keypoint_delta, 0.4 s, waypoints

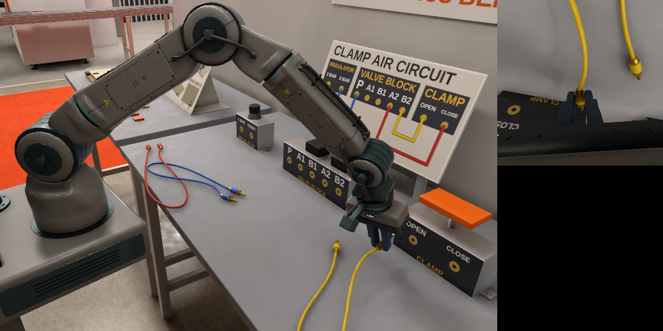R 278 540 679, 28 94 17, -74 9 67, 15. Base. Camera 599, 0 46 89, 100 1 0

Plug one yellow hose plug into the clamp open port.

R509507503507496487537495473 B500500500
